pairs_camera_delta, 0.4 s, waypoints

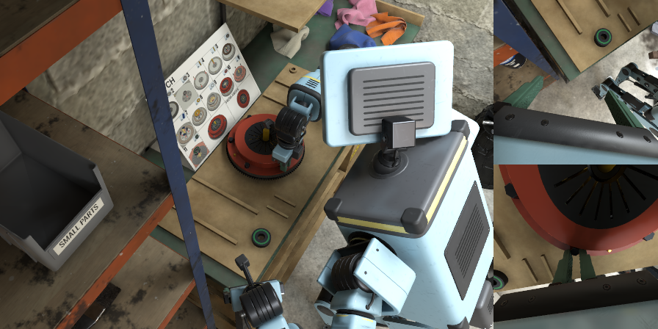R 122 2 1417, 0 57 82, 53 -69 49, 14. L 11 305 1107, -9 11 99, 98 -16 11, 110. Base. Camera 1237, 0 -57 -82

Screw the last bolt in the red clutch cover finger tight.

R: position x=+0 y=-1 z=+1 rotation rx=+0.4 ry=+4.3 rz=+6.1 grip=-14 | L: position x=+0 y=+0 z=+0 | base forward=+0 left=-1 turn_left=-0.1
